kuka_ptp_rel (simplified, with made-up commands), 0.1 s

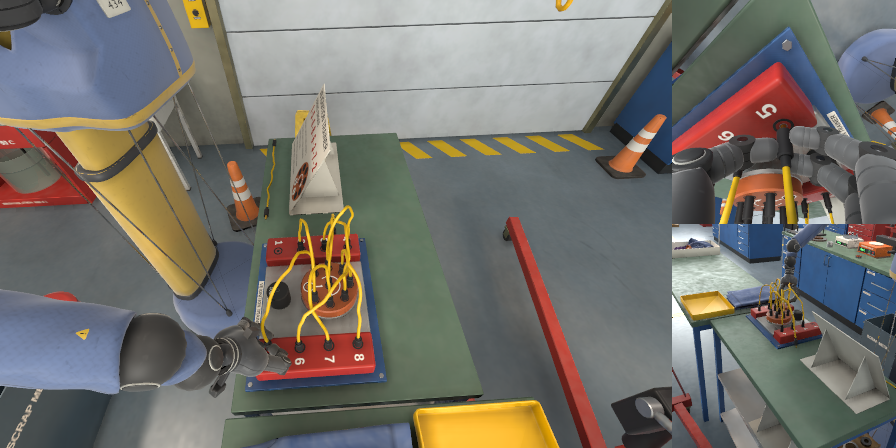R joints 81 81 -117 100 -39 16 -45, 586 -550 87, 14 46 -88, -90 42 8, 7, tips 0 -16 158, 15 15 160, -15 11 160. Torso joints 936. Base. Camera 793 -788 808, -13 65 -75, 98 18 -1

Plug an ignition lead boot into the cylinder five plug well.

GRIP(0.0)
SET_index({index_x 0.0, index_y -0.8, index_z -1.3})
